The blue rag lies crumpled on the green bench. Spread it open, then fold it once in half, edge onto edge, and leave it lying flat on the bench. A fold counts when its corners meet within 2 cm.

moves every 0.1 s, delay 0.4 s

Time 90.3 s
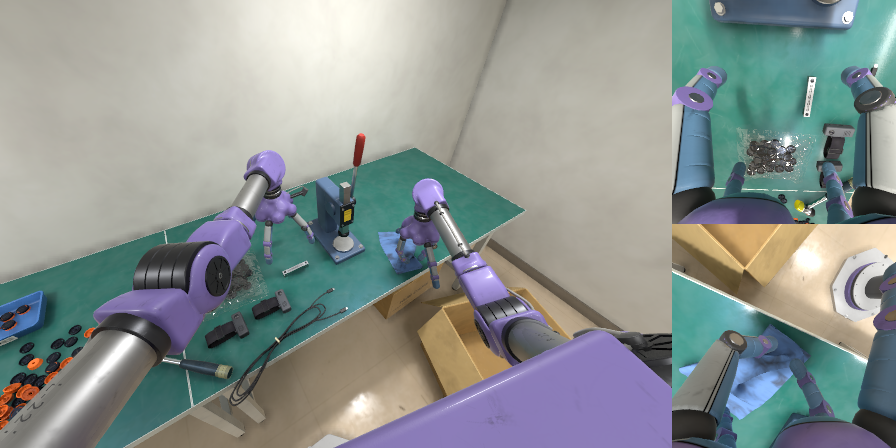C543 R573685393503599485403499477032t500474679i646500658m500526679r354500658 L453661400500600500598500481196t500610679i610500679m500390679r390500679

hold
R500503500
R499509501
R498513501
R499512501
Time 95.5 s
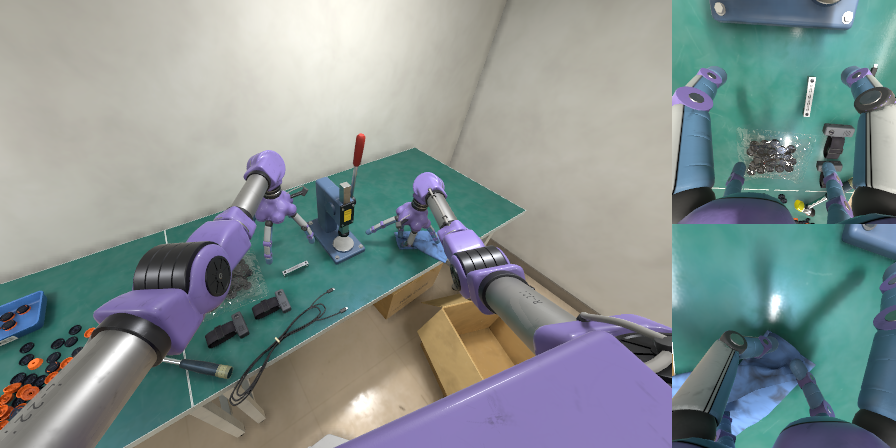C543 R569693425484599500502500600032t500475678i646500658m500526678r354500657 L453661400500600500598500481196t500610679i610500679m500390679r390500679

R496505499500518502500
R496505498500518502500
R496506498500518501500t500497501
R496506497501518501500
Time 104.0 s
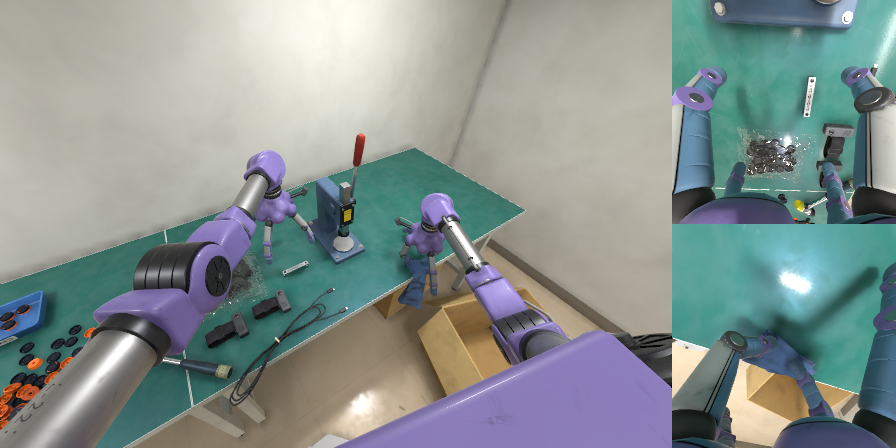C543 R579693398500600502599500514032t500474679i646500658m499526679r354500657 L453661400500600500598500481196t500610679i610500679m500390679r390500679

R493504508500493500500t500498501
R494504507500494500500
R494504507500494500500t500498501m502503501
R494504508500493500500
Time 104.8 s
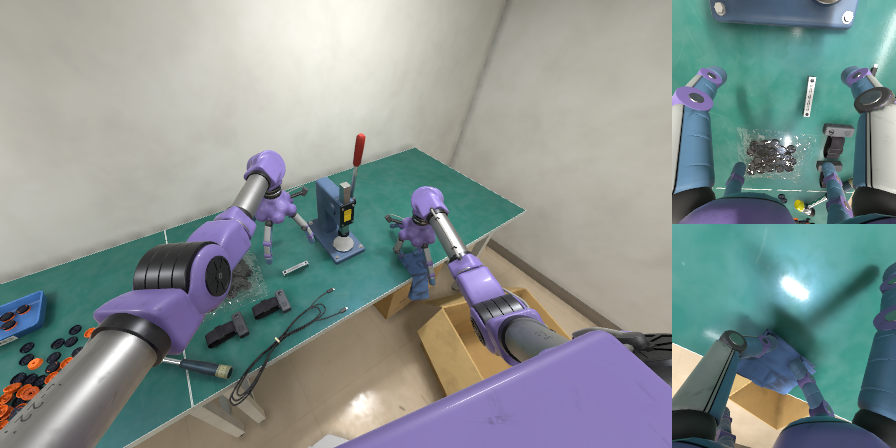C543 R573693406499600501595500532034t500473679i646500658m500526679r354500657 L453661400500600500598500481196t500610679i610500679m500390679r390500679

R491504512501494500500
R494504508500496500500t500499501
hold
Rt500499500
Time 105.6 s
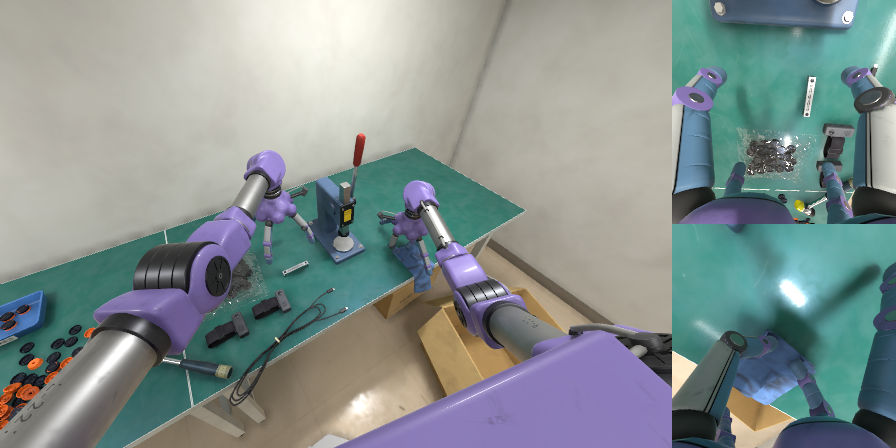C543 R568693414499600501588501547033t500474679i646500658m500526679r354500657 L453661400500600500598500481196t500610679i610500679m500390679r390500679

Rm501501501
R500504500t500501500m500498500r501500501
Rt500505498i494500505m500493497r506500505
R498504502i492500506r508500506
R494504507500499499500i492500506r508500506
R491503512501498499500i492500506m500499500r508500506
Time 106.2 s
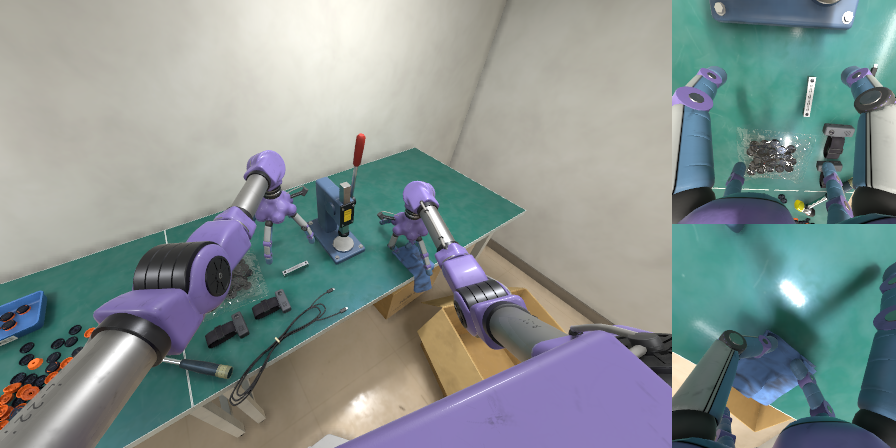C543 R568693414499600501588501547033t500474679i646500658m500526678r354500657 L453661400500600500598500481196t500610679i610500679m500390679r390500679

R490503515i493500505r507500505
R490503515502499500500t500497502i494500504m500502501r507500505
R489504515502499501500t500496502i495500504r506500504
R489504515i499500501m500504502r501500501
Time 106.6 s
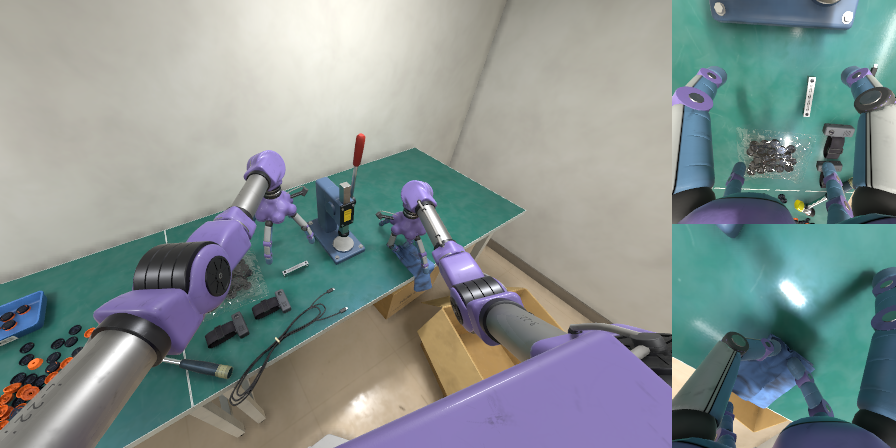C543 R567694416499600501588500548020t500480676i638500664m500519676r362500664 L453661400500600500598500481196t500610679i610500679m500390679r390500679

R489504515501499500500t500495503i502500499r497500498
R488504515502499500500i504500497r494500496
R488504514502499501500i504500497m501503502
R489504514502499501500
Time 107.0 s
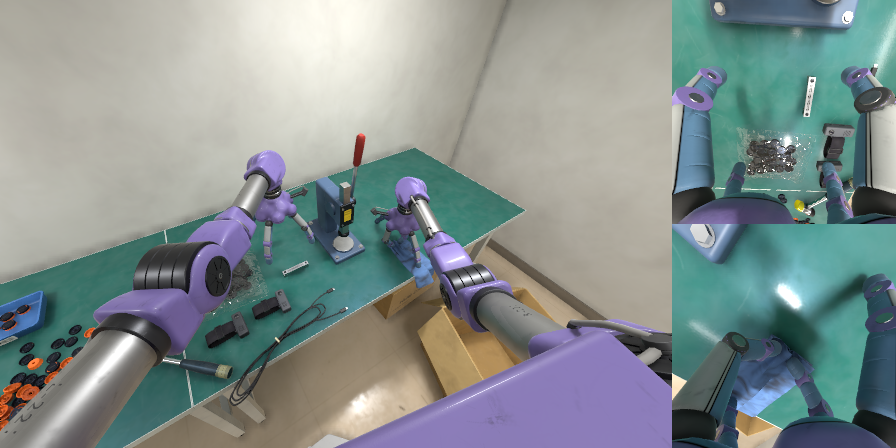C543 R562694423498600503587500549019t500481675i631500669m500519675r370500669 L453661400500600500598500481196t500610679i610500679m500390679r390500679

R489504514i502500499
R489504514502499500500i502500499m501503502r498500499
R489504514502499501500i503500498r497500498
R491504511t500496502i503500498r497500498
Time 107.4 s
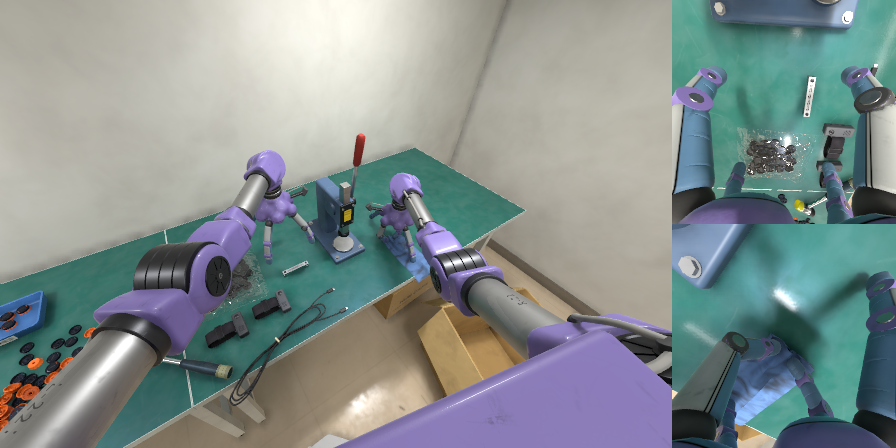C543 R558694429497600505586500550021t500480676i635500666m499521676r365500666 L453661400500600500598500481196t500610679i610500679m500390679r390500679

R495504505501500500500i503500497r497500498
R498504501i503500498m500503502r497500498
Ri502500498r498500498
Ri502500498r497500497
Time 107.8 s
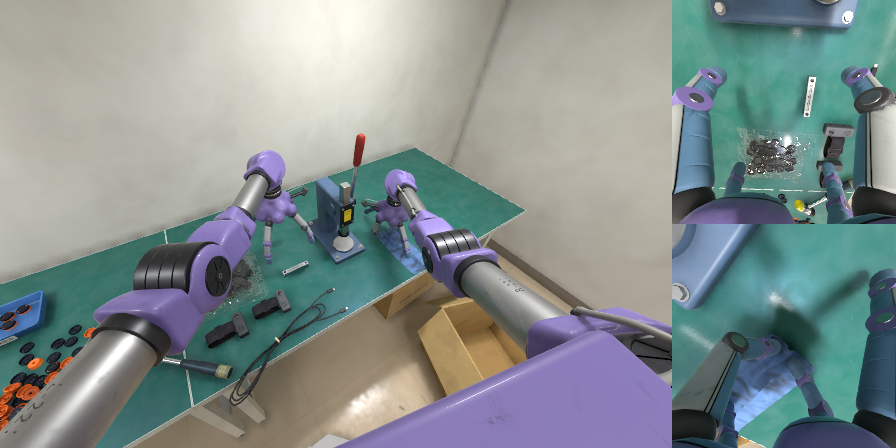C543 R553693435496600507586500552022t500479676i638500665m500521677r362500664 L453661400500600500598500481196t500610679i610500679m500390679r390500679

R500500500i501500499m500503501
Rt500495502i505500496m501505502r497500497
Rt500494502i509500492m500507502
Rt500493501i505500496m500507501r497500497
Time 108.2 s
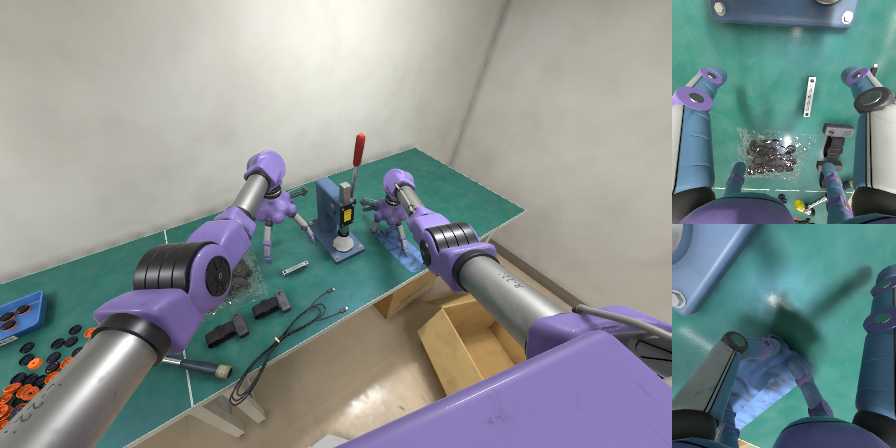C543 R553693436496600508586500552023t500479677i641500662m499521677r360500663 L453661400500600500598500481196t500610679i610500679m500390679r390500679

R500502500t500494501i504500496m500506501r495500496
Rt500495501m500505501
R500502499t500495502
R500503498m500505501r495500496
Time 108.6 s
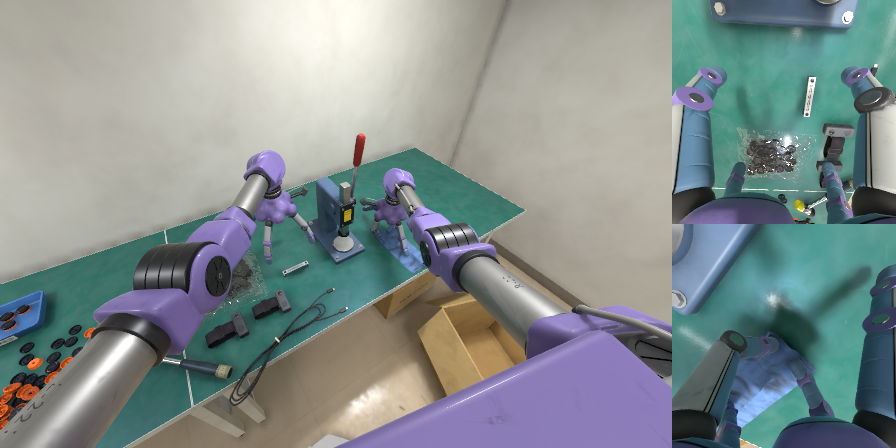C543 R553693436496600508586500552031t500475678i643500660m500526678r363500665 L453661400500600500598500481196t500610679i610500679m500390679r390500679

Rt500495502r496500496
R500502498
R500497498m500504502r496500496
R499488496t500498501i499500501m500501500r497500497
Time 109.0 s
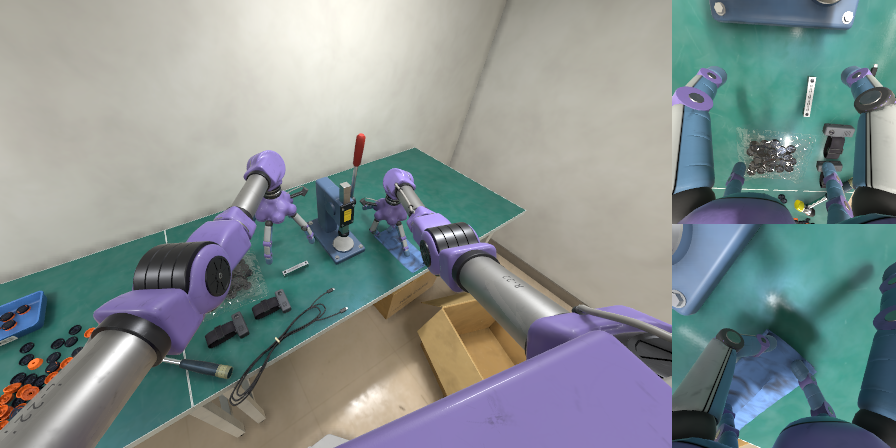C543 R553693436496600508586500552037t500472678i646500657m500528678r358500661 L453661400500600500598500481196t500610679i610500679m500390679r390500679

R501479494t500505498i495500505m500493497r499500499
R507471491t500507497i492500506m500491496r503500503
R515467490t500501500i501500499m500499501r497500497
R525468491499499500500t500500501i503500498m500501501r495500495
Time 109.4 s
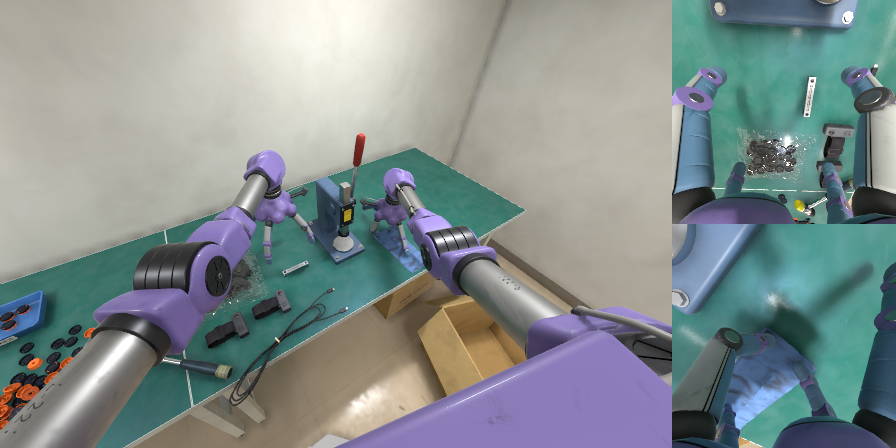C543 R553692436496600508586500552045t500468679i646500657m500532679r358500661 L453661400500600500598500481196t500610679i610500679m500390679r390500679

R533471491499498500500t500497502i506500495m500504503r494500494
R539474491498497500500m500502501
R541478491498496500500
R542480492498496500500i503500497m500501500
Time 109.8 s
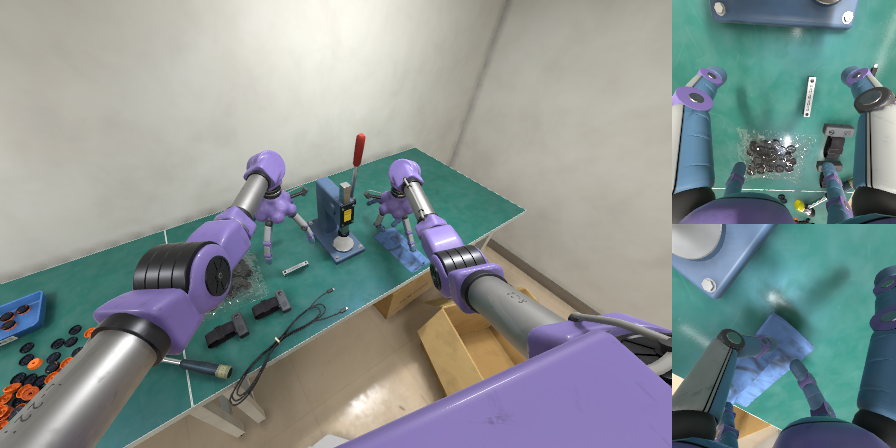C543 R557679432496600509586499552035t500473678i642500661m500527677r359500662 L453661400500600500598500481196t500610679i610500679m500390679r390500679

R542483491498495499500
R541485492498494499500
R538490493497494499500
R532494494498494499500
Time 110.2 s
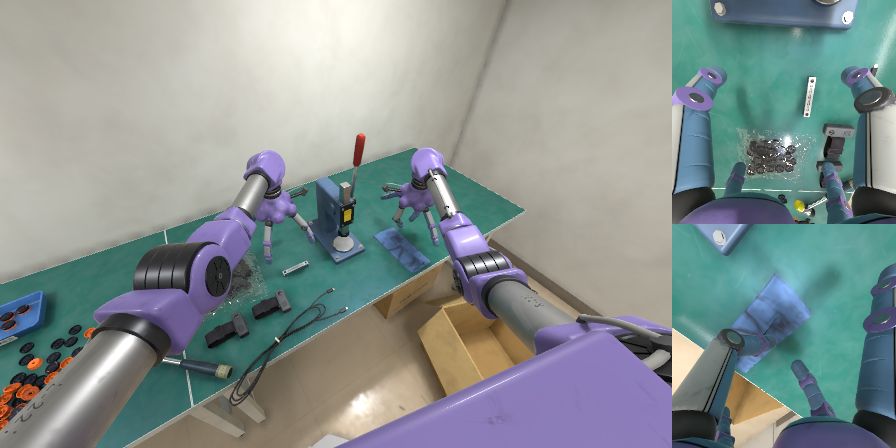C543 R571670429496600507583499555039t500471679i643500660m500529679r355500657 L453661400500600500598500481196t500610679i610500679m500390679r390500679

R523496495498496499500
R512498498499498499500
hold
hold
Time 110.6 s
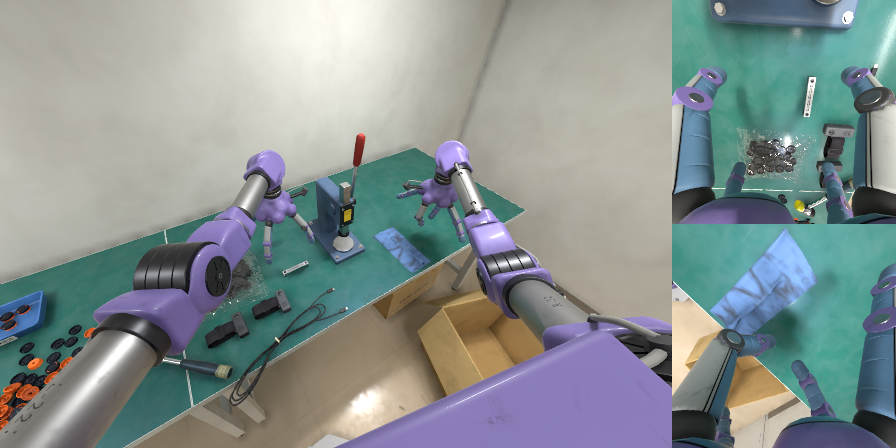C543 R590664425497600504578500563039t500471679i644500660m500530679r354500657 L453661400500600500598500481196t500610679i610500679m500390679r390500679

hold
R496505493499502500500t500510500i502500498m500490500
R491511487498503501500t500512500m500488500
R488517482498504502500t500513500m500487500
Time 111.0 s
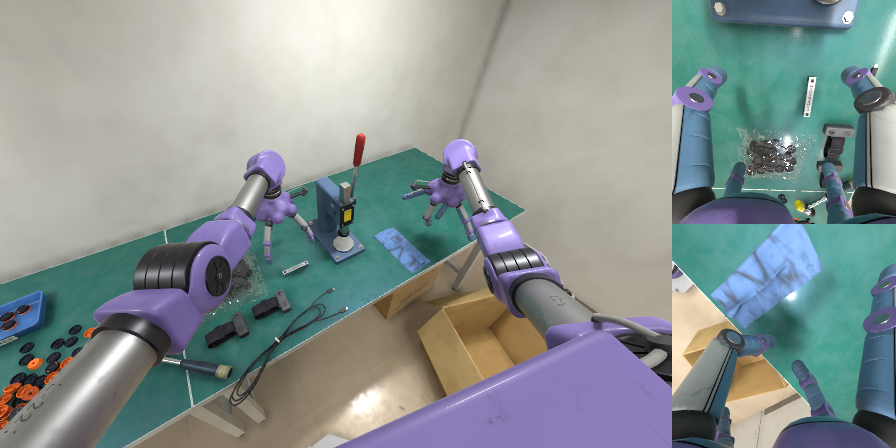C543 R594663424498600503576500565039t500471679i644500660m500530679r354500657 L453661400500600500598500481196t500610679i610500679m500390679r390500679

R487519481497504502500t500502499m500497499
R487522481496505503500t500505497i501500499m500492496r502500502
R488524483496505503500t500502499i503500497m500497499r500500501
R489526484497505503500t500506499i502500498m500493498r502500502
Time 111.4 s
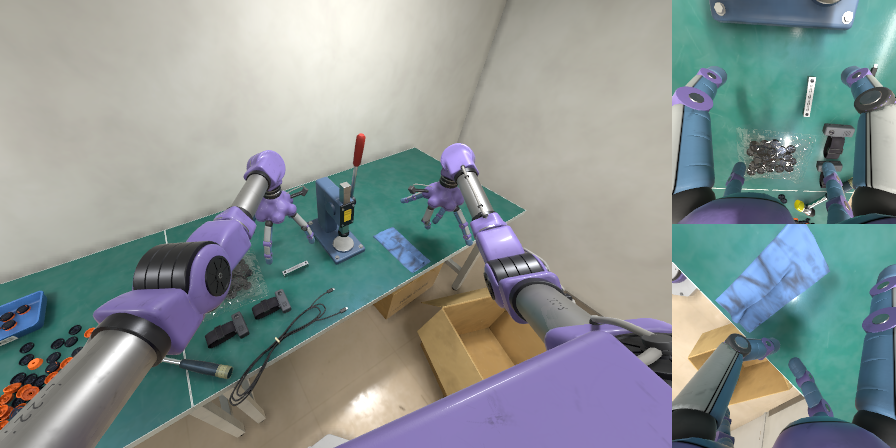C543 R592665421497600502577501564026t500478679i643500660m500523680r354500657 L453661400500600500598500481196t500610679i610500679m500390679r390500679

R491526486497505503500t500504499i498500502m500494498r507500506
R493523489497505502500i495500504
R495518492498504502500t500498501i505500495m500503501r497500498
R497511496t500501500i505500496m499500500r498500498
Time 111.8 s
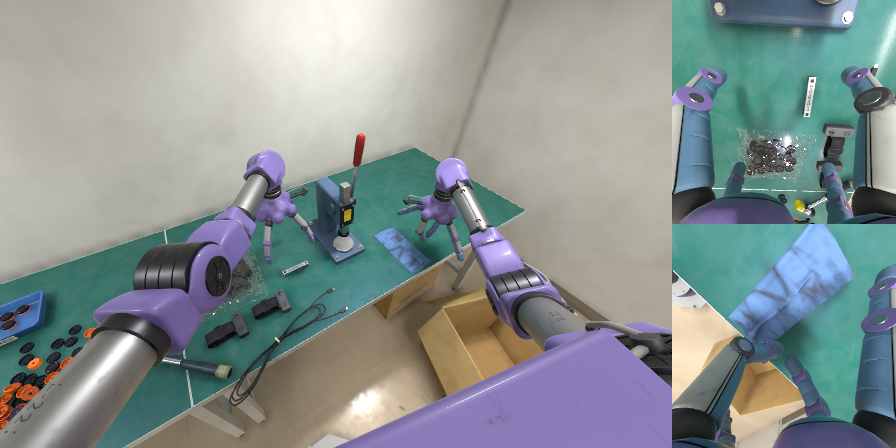C543 R586676412494600497582507557010t500486678i641500662m500515677r354500658 L453661400500600500598500481196t500610679i610500679m500390679r390500679

Rt500498501i507500494m500503502r495500496
R500500500t500501499i499500500m500497499r502500501
Rt500502499i494500505m500496498r508500506
R501501500499500500500i492500506m500496498r508500506
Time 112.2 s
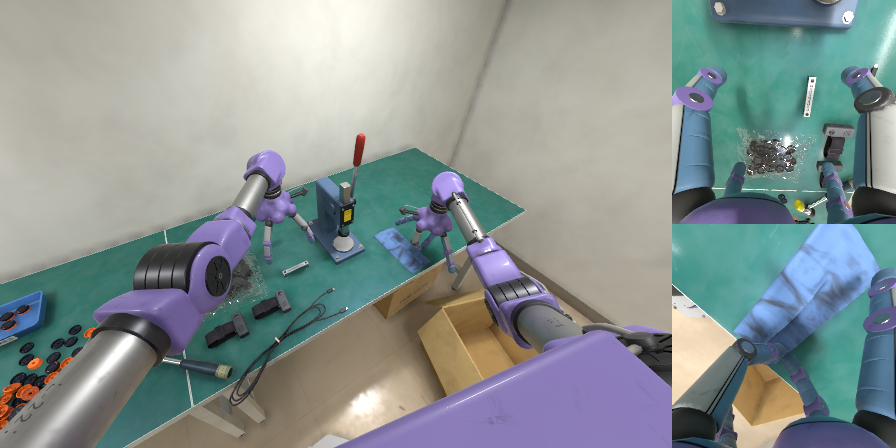C543 R583685408490599494585511551004t500488677i640500662m500511676r358500661 L453661400500600500598500481196t500610679i610500679m500390679r390500679

R500506500498500502500i492500506r508500506
R500513500498499503500i492500506r508500505
R500516499498499503500t500497502i509500493m500505503r491500493
R499513499498500504500t500500501i507500495m500500501r492500494
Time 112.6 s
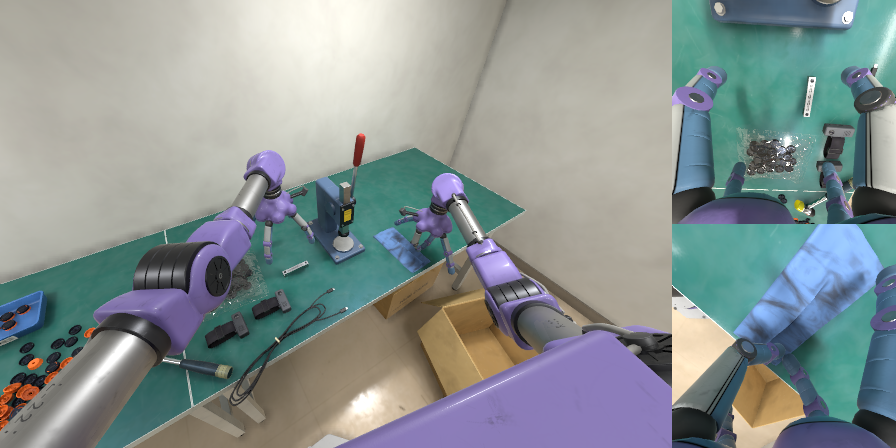C543 R583685408490599494585511551000t500489677i640500662m500509676r361500663 L453661400500600500598500481196t500610679i610500679m500390679r390500679

R499509499t500501499i498500501m500498499r500500501
R500506499t500498501i505500495m500503502r494500495
Rt500498502m500503503
R500501500
